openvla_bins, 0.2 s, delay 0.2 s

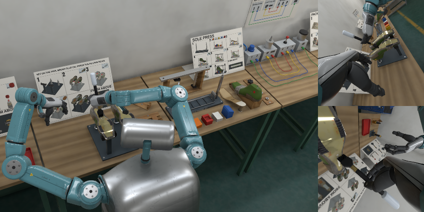R -307 -45 1623, -27 -28 92, -94 28 -19, 9, tips 15 33 124, 21 58 125, 5 57 126. L -471 52 1509, -9 71 70, -62 51 -60, 85, tips 15 3 125, 21 -97 125, 4 -97 125. Base. Camera 1433, 9 -71 -70

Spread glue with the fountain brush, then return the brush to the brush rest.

135 136 119 133 127 132 0 128 128 128 128 128 128 128 128 128 128 128 128 128 128 128 226 128 128 128 128 128 128 128 128 128 128 128 128
